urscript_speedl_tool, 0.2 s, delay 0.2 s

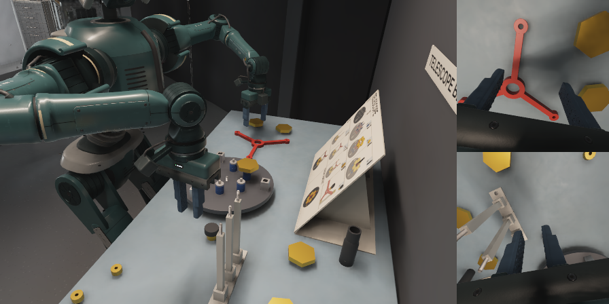R -69 401 482, 0 100 -2, -87 1 49, 26. L 107 506 1128, -1 100 0, 79 1 62, 78. Base. Camera 1382, 1 50 87, 100 -1 0

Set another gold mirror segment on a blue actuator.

speedl(in_tool([0.000, 0.000, 0.000, 0.00, 0.00, 0.00]), a=5) # right
rq_move(196) # right
speedl(in_tool([0.123, 0.151, 0.024, -0.04, 0.01, -0.28]), a=5) # left
rq_move(74) # left
set_base([0.000, 0.000, 0.00])
